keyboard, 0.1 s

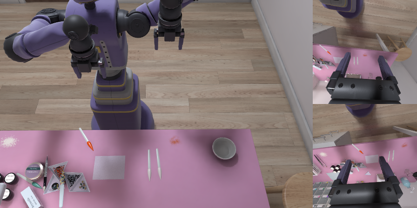R -205 580 503, 0 100 0, 100 0 1, 68. L 39 561 610, 0 100 0, 100 0 1, 68. Camera 845, 0 83 56, 100 0 0

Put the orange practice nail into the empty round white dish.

R> a20 r1 w5 L> a1
